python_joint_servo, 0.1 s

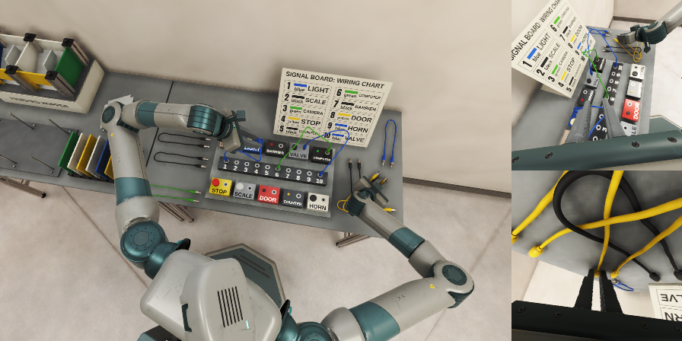R joints 80 45 -110 107 -163 76 110, 736 -328 19, 76 -31 -57, 38 93 0, 12. L joints 78 53 -54 134 -97 84 -147, 530 165 269, 41 -41 -82, -71 -70 0, 25. Torso joints 714. Base. Camera 150 -53 1157, 30 17 -94, 49 -87 0
right.servo_j([1.397, 0.778, -1.924, 1.872, -2.853, 1.334, 1.912])
right.gripper.move(0.012)
left.servo_j([1.357, 0.932, -0.941, 2.344, -1.684, 1.472, -2.569])
left.gripper.move(0.025)
torso.move(0.714)
base.move(0.000, 0.000, 0.000)

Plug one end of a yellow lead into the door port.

right.servo_j([1.433, 0.763, -1.898, 1.798, -2.795, 1.281, 1.850])
right.gripper.move(0.000)
left.servo_j([1.358, 0.932, -0.940, 2.346, -1.684, 1.472, -2.568])
